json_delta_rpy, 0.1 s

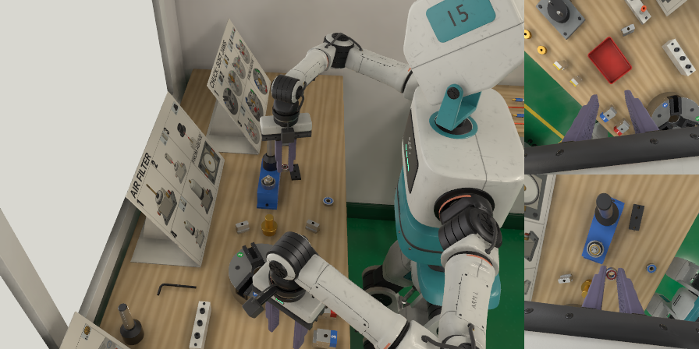R 443 -108 148, -1 0 -100, -97 -24 1, 21. L 390 412 188, 0 0 -100, 86 -52 0, 50. Base. Camera 365 896 1105, 10 -71 -70, -99 -13 -1

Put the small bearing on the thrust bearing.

{"right": {"position": {"x": 12.4, "y": -3.9, "z": -2.5}, "grip": 0.00}}
